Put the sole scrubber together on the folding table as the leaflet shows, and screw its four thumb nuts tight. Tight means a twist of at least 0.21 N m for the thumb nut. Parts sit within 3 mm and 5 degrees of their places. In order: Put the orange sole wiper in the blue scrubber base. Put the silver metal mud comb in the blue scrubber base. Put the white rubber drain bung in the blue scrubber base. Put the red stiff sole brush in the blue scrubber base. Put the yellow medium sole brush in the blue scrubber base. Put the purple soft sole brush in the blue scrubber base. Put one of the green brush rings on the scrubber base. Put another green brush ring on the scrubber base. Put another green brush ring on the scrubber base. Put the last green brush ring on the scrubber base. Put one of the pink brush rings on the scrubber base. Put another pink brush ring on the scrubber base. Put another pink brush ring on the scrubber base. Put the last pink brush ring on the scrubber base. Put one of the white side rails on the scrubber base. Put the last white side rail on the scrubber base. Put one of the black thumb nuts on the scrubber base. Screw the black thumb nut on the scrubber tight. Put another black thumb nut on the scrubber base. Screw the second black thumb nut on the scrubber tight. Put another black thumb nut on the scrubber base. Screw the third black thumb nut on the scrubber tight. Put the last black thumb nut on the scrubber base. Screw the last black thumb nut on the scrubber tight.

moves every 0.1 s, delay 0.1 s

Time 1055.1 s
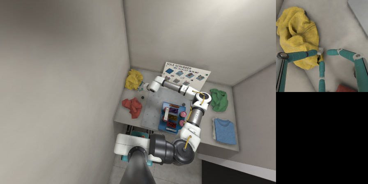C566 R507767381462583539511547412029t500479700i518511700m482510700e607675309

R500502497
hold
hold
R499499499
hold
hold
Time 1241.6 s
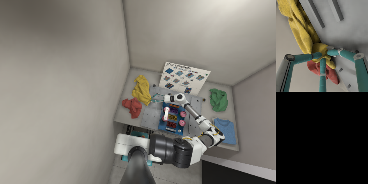C566 R534767348417554517509543410012t500493699i514517700m494506698e628702256

Ri506506501
Ri517495500
Ri520491498
Ri518490497
Ri519491497
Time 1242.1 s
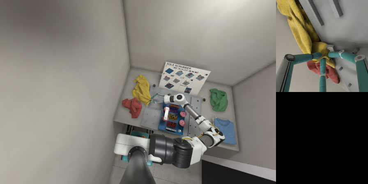C566 R533767348418554518508542410011t500493699i517512698m494506698e629702256

Ri522493499
Ri518501502
Ri518503501
Ri518509501
Ri516511500
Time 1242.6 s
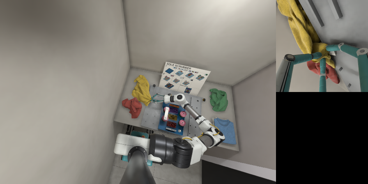C566 R534767348417553518508543410017t500493699i530503694m494506698e628702256

Ri515515501
Ri517519502
Ri517521503
Ri516521502
hold
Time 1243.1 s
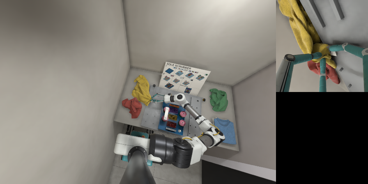C566 R534766349417554518508543410020t500493699i532511693m494506698e628702256

Ri515515503
Ri514511503
Ri514507503
Ri514504503
Ri513501503
Ri513500503
Ri513500503
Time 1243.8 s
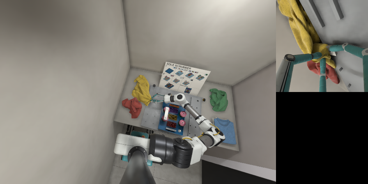C566 R534767349418554518509543410019t500493699i532508694m494506698e628702256

Ri514502503
Ri515505503
Ri516508503
Ri517511503
R497501500i517514503
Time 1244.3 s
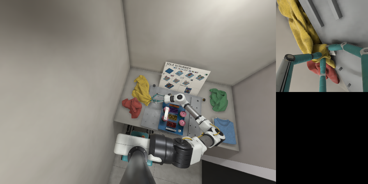C566 R534767348418554518509543410019t500493699i532506694m494506698e628702256

R497500499500499502500i518516502
R497499499500499503500i519517502
R497500498
R497500498500500502500
R497501497500500502500i514512503
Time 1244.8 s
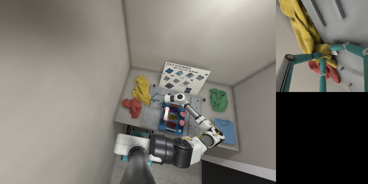C566 R534766349417552518508543410022t500493699i535511694m494506698e628702256

R497501497i511510503
R497501498i508507503
Ri505505504
Ri502503504
Ri501502504
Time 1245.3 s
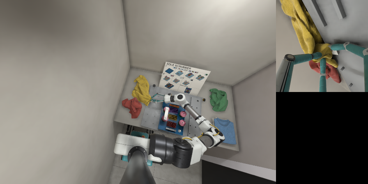C566 R533765349416551518508544410022t500493699i535511695m495506698e628703256

R496500498i502502503
Ri504502502
Ri507502500
Ri509503499
Ri511504498
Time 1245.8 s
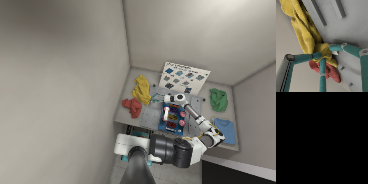C566 R533766348416551518508544410020t500493699i533509696m495506698e628703255

R498500499500500501500i513505498
Ri513506499
Ri512506501
Ri509507503
Ri503505504
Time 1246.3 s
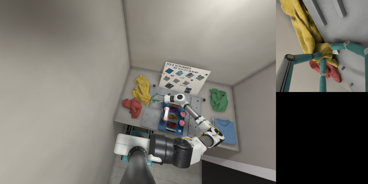C566 R533765349416551518507544410023t500493699i537510693m495506698e628703256

Ri498503504
Ri495502504
Ri496503504
hold
Ri504504502
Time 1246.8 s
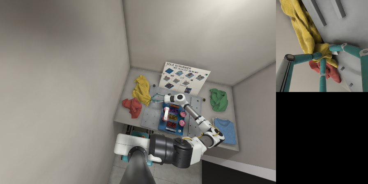C566 R533766348416551518507544410018t500493699i530509696m495506698e628703255

Ri510504499
Ri514504497
Ri512501495
Ri513502496
Ri512504499
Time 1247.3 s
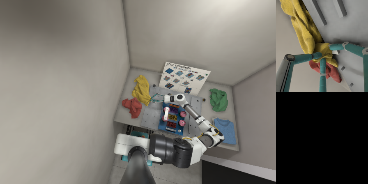C566 R533766348416551518507544410022t500493699i536508692m495506698e628703255

Ri511507503
Ri503506504
Ri496505504
Ri491505505
Ri490505504
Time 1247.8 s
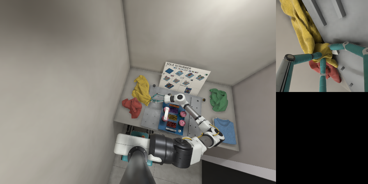C566 R533766348416551518507544410020t500493699i532509695m495506698e628703255

Ri494506504
Ri502506502
Ri511505500
Ri514501496
Ri513496495
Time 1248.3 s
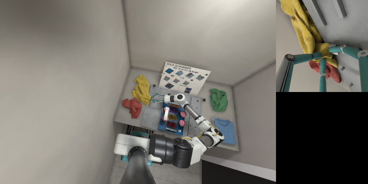C566 R533766348416551518508544410018t500493699i529511697m495506698e628703255

Ri513496494
Ri514500497
Ri511505501
Ri504509504
Ri493511505
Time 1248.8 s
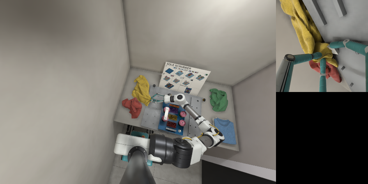C566 R533765348416551518507544410024t500493699i540506692m495506698e628703255

Ri486512505
Ri483510504
Ri484510504
Ri487506502
Ri491503499
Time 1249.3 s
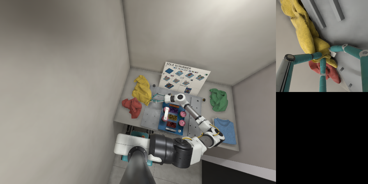C566 R534766349416551518507544410020t500493699i531514699m494506698e627703255

Ri497500496
Ri506500495
Ri510499495
Ri511498495
Ri509498498
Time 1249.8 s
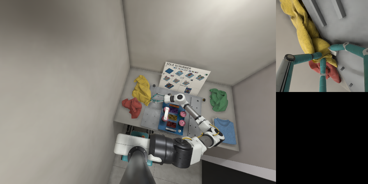C566 R533766348416551518508544410022t500493699i536509692m495506698e627703255

Ri507500502
Ri501501504
Ri493501504
Ri488502504
Ri488505504
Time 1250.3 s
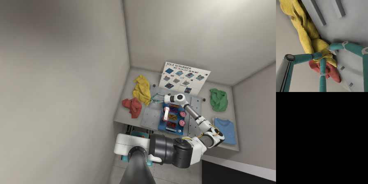C566 R533766348416551518507543410020t500493699i533508695m495506698e628703255

Ri491507504
Ri495508501
Ri499508498
Ri504509496
Ri507507495
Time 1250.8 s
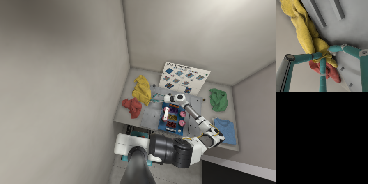C566 R533766349416551518507544410019t500494699i531511696m495506698e627703255

Ri509505495
Ri511504497
Ri511502501
Ri505499504
Ri497495504
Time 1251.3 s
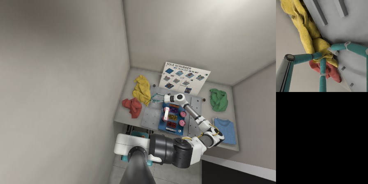C566 R533765348416551518508544410023t500494699i538510692m495506698e628703256

Ri492494504
Ri491496504
Ri492500504
Ri496506502
Ri502511499
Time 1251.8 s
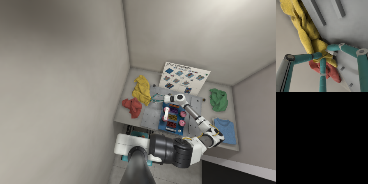C566 R533766348416551518507543410016t500494699i528507699m494506698e628703255

Ri507508496
Ri508505495
Ri510502495
Ri512502496
Ri512502499
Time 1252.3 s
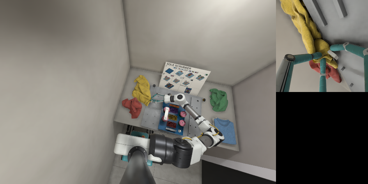C566 R533765348416551518508544410022t500494699i536509691m495506698e628703255

Ri510503503
Ri500500504
Ri491499504
Ri489500504
Ri488501504
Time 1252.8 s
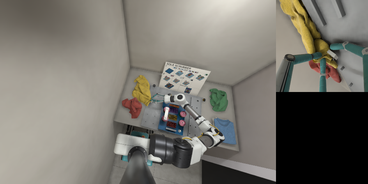C566 R533766348416551518507543410020t500494699i534508695m495506698e628703255

Ri494503503
Ri501504501
Ri510505497
Ri511501495
Ri511499495
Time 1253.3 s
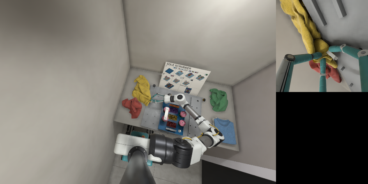C566 R533766348416551518507544410020t500494699i533509695m495506698e628703255

Ri511501495
Ri510503497
Ri508506501
Ri501506504
R500499499i492505505
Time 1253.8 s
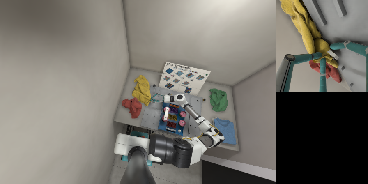C566 R533765348416551518507544410023t500494699i538509692m495506698e628703255

R499497499i487504504
R497494499i487504504
R496490499i491503504
R495487499500500501500i500500502
R495484501i511496499
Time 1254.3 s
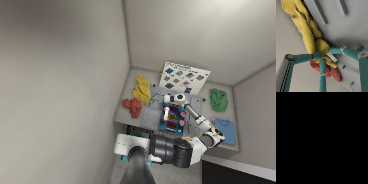C566 R532763348416551518507543410016t500494699i525513699m494506698e628702255

R494484502500500502500i516491495
R494484503501500503500i516492494
R493485504501500504500i503502498
R493486504501500505500i494510503
R493486505501500505500i490511505
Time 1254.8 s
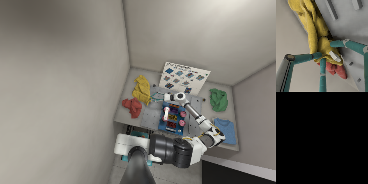C566 R530757350414547518506544411024t500494699i539510695m495506698e628702256

R494487505501500504500i493507504
R495488504501500504500
R496490503501500503500
R496492502501500503500i499501501
R497494502
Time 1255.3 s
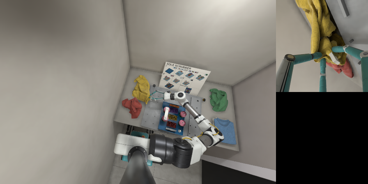C566 R528753351411542518503545411021t500494699i532517699m494506698e627703256

R497496501
Ri499500500
hold
hold
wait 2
Ri519511500
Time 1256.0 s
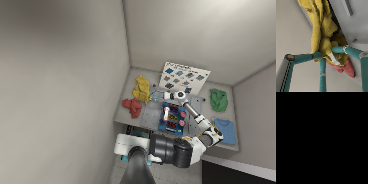C566 R528752352411541519503546411021t500494699i532518700m494506698e627704257

hold
hold
hold
hold
hold
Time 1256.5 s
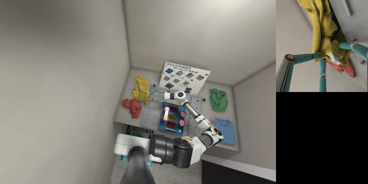C566 R528752352411541519503546411036t500494699i550529700m495506698e627704257

hold
hold
hold
Ri514508500
hold
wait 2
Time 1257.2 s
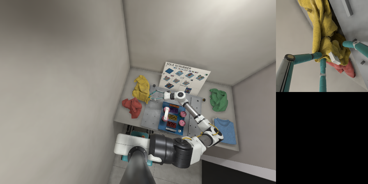C566 R528752352411541519503546411044t500494699i561535700m495506698e627704257

hold
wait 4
R499498498500500498500
R499497496499500496500
R498496493499500493500
R498496491498500490500
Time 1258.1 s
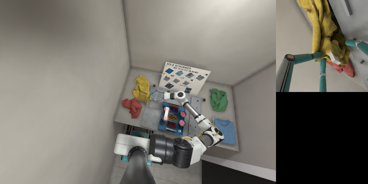C566 R528752351412544518504545411046t500494699i564537700m495506698e628702257

R499496489498500487500
R498495488497500486500
R499495487497500485500
R498495487497500485500e510475510
R499496487497500485500
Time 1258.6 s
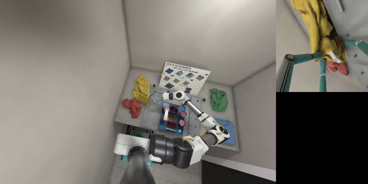C566 R528752346422561517512540409046t500494699i564537700m495507698e632693259

R499496488496500485500
R500497488496499485500
R500498489496499485500
R501499490497499484500
R502500491497500484500
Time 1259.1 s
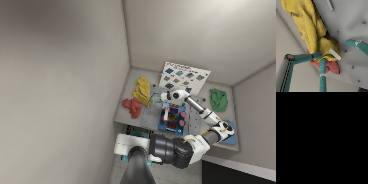C566 R530752342436576513520533408046t500494699i564537700m495507698e634686265

R503501492497500484500
R504503492497500485500
R505504493497500485500
R507505494497500485500
R507505494496500484500
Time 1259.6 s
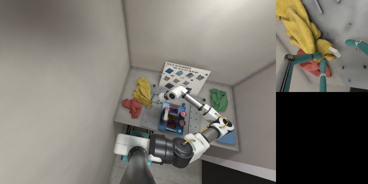C566 R533755338453588510526524406046t500494699i564537700m495507698e632683272

R507505495496500484500
R507506495497500484500
R508506495497500485500
R507506495497500486500
R506505495497500487500
